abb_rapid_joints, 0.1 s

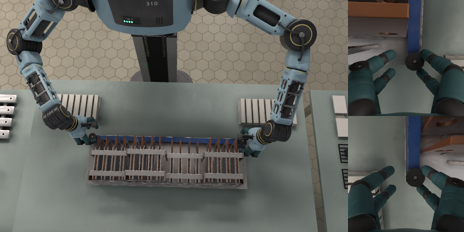R joints 20 50 -37 103 64 -81 32, 425 -228 85, 0 26 -96, 100 0 0, 42, tips 18 -26 131, 19 32 132, -19 27 131, -19 -26 131. L joints 80 69 -111 81 109 -56 3, 452 393 85, 0 -27 -96, -100 0 0, 38, tips 20 30 132, 19 -24 131, -19 -27 131, -19 27 131. Torso joints 850. Base. Camera 716 125 1243, -31 -2 -95, -3 100 -1
T_ROB_R: MoveAbsJ [20.2,49.8,-36.6,103.3,64.2,-81.3,32.1], vmax, fine, tool0;
T_ROB_R: g_MoveTo 41.7;
T_ROB_R: Set_thumb [18.5,-26.0,131.5];
T_ROB_R: Set_index [18.6,31.9,131.9];
T_ROB_R: Set_middle [-18.6,26.9,131.3];
T_ROB_R: Set_ring [-18.6,-26.0,130.7];
T_ROB_L: MoveAbsJ [79.6,68.7,-111.4,81.1,109.1,-56.4,3.1], vmax, fine, tool0;
T_ROB_L: g_MoveTo 38.3;
T_ROB_L: Set_thumb [19.5,30.3,131.8];
T_ROB_L: Set_index [18.6,-24.2,130.7];
T_ROB_L: Set_middle [-18.6,-26.9,131.3];
T_ROB_L: Set_ring [-18.6,27.2,131.2];
Set_torso [849.9];
Set_base [0.0,0.0,0.0];

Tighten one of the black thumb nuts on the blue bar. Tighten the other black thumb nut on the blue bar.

T_ROB_R: MoveAbsJ [20.1,51.1,-35.5,101.5,65.9,-81.2,29.5], vmax, fine, tool0;
T_ROB_R: g_MoveTo 27.6;
T_ROB_R: Set_thumb [18.1,-26.6,131.5];
T_ROB_R: Set_index [18.6,24.9,130.9];
T_ROB_R: Set_middle [-18.6,26.3,130.5];
T_ROB_R: Set_ring [-18.6,-26.4,130.7];
T_ROB_L: MoveAbsJ [79.0,69.8,-110.9,79.3,109.9,-57.1,0.2], vmax, fine, tool0;
T_ROB_L: g_MoveTo 25.6;
T_ROB_L: Set_thumb [18.5,25.3,130.8];
T_ROB_L: Set_index [18.6,-26.8,131.0];
T_ROB_L: Set_middle [-18.6,-26.7,130.6];
T_ROB_L: Set_ring [-18.6,26.7,131.2];
